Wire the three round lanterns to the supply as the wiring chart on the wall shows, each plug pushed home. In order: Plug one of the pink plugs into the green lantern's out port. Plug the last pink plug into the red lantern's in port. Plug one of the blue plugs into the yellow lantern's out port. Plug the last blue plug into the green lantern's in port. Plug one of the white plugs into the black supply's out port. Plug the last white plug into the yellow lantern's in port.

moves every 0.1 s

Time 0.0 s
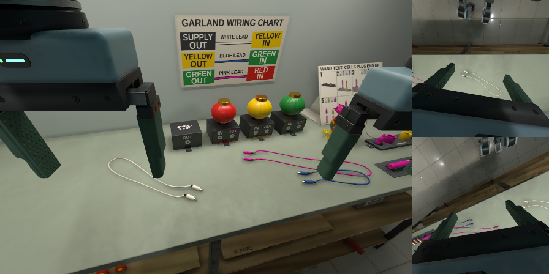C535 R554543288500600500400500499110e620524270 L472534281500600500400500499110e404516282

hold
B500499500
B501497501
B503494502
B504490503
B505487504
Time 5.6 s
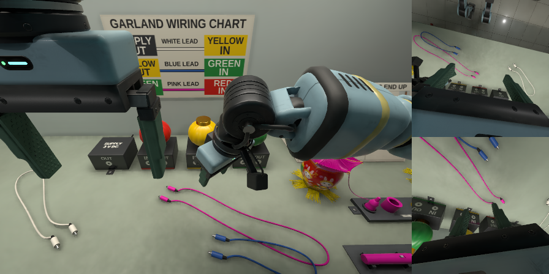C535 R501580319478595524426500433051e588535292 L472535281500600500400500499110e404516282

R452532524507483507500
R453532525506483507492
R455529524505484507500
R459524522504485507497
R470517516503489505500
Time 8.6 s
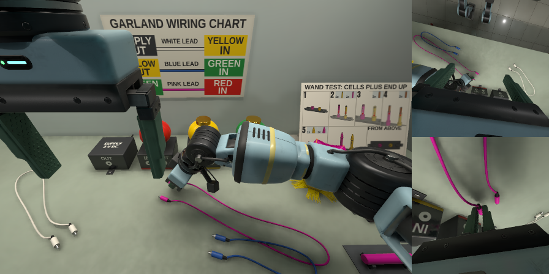C535 R474604335454587520460500408011e571554296 L472535281500600500400500499110e404516282

R504476500e503485501
R502485500e502493500
hold
hold
hold
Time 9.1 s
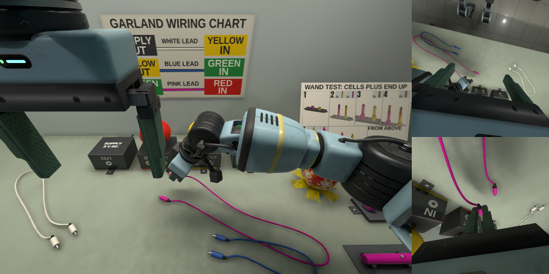C535 R475597335454587520460500408011e572550296 L472535281500600500400500499110e404516282

hold
R507500501500504500500
R516501502500508500500
R530502503500513500500
R542502504500519500500
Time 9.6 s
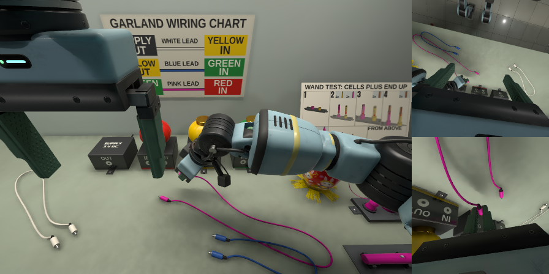C535 R484598336458587527446500416011e578550295 L472535281500600500400500499110e404516282

R551502505499523500500
R556503504499525500500
R558504503500526500500
R559503503500526500500
R558503503500526500500
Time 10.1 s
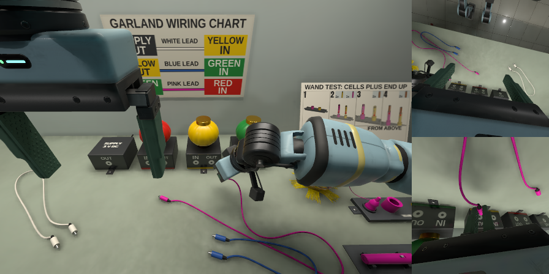C535 R515599338474586543414500450011e600549289 L472535281500600500400500499110e404516282

R558502503500526500500
R557501503499526499500e528496483
R556501504499526499500e524496484
R548506509500522500500e517502487
R537512515500517500500e510504492
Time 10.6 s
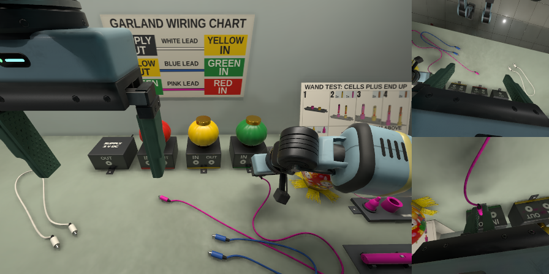C535 R544601342496587550400499493011e614549280 L472535281500600500400500499110e404516282

R521514520500509499500
R506512521500503499500
R499506516
R499502509
R500500504
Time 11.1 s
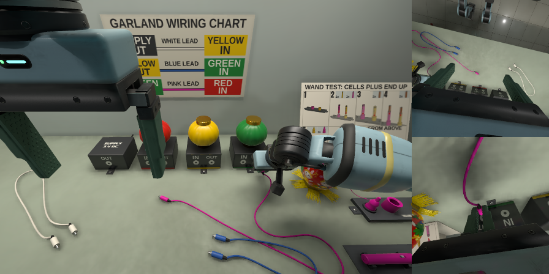C535 R547605350499587550400500498011e612551281 L472535281500600500400500499110e404516282

hold
R499500500
hold
hold
R499500502
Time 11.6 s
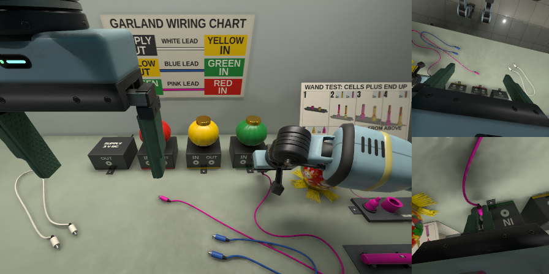C535 R547605350499587550400500498011e612551281 L472535281500600500400500499110e404516282

R499500505
R499500506
R499500506
R500500507
R501500507
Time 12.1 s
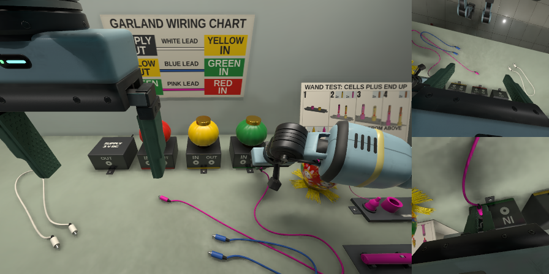C535 R546605354499587550400500498011e610551282 L472535281500600500400500499110e404516282

R500500508
R500500509
R499500509
R499500511
R499500509
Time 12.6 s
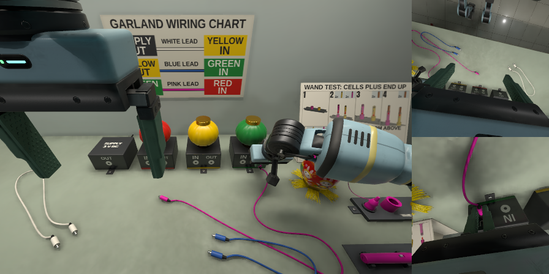C535 R546605356500588548400500498011e608551284 L472535281500600500400500499110e404516282

hold
R499500504
R499500500
R499500499
R499499499501499501500
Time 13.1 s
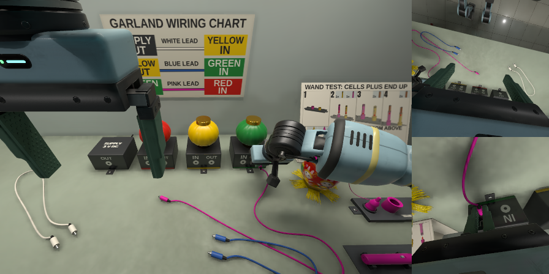C535 R546605355499587550400500498011e609551283 L472535281500600500400500499110e404516282

hold
hold
R499499499500500500519
hold
hold
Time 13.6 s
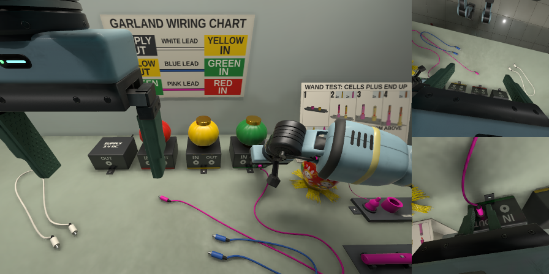C535 R546605355499587550400500498030e609551283 L472535281500600500400500499110e404516282

R500500500
hold
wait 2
R500494497 L500506504501497500496e495497496
R501486493 L500514510503493500486e491493492
R504474486 L499525518506487501500e486490488
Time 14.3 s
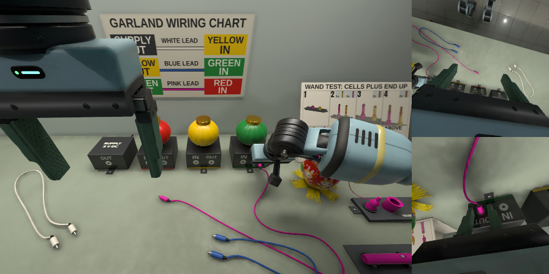C535 R546602354499587550400500498030e610550282 L472537283500600502400500494096e402514280

R508466479499499500500 L499535525509482501487e487488487
R521467470496498500500 L498542530510479502500e493498495
R533471463494497500500 L499545533510477502487e500508504
R540476459494496500500 L500548534510476504500
R541478459494496499500 L499547533511476505487
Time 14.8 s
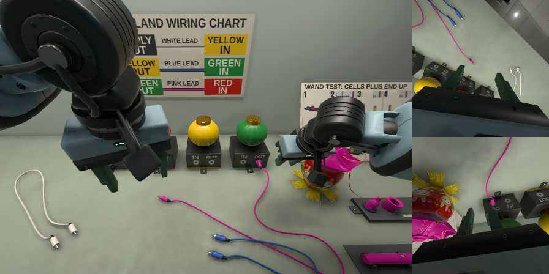C535 R559585337497590544400499493030e625542270 L471560299490598517410499456070e400515279

R541478458493496499500 L498547532510475506500
R541476457492495499500 L497547531510475506487
R541476458492495499500 L497546530509476507500e524514515
R542476460493496499500 L496546529508476508489
R540477462493496499500 L496543527507477508500
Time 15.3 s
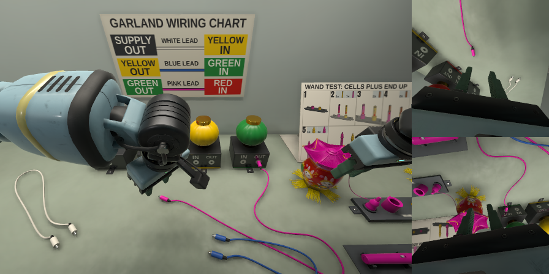C535 R582573315495594533401500486030e640540247 L469585316468592524440499420034e411523288

R536479465494497499500 L497538524506480508496
R526485474495498499500 L498528518504485506500
R517491483496498500500 L499519512502491504500
R508496492 L499509506501496502500
hold
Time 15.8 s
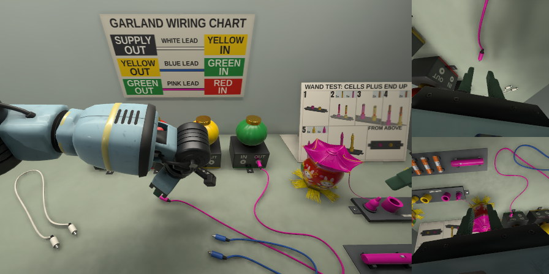C535 R594566303494596526402499481030e644540234 L467598324454587519460499408030e421531292

L500500500
hold
L500501500
L500505501500499500500
L500511502
L500518502501499499500
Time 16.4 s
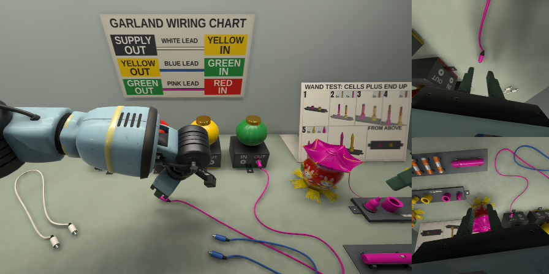C535 R594566303495597525402499481030e644540235 L467601325454587519461500408030e422533293

L500522502
L500522501
L500518500
L500514500
L500509501
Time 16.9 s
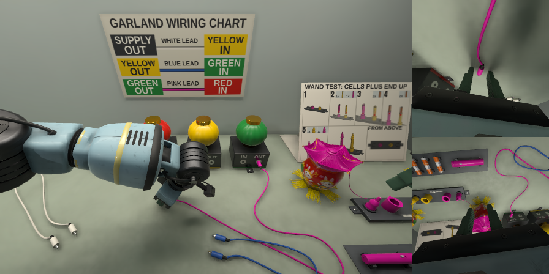C535 R594566303495597525402499481030e644540235 L467611325454587520462501408030e422538294

L500504500
hold
L500501500500500500470
hold
hold
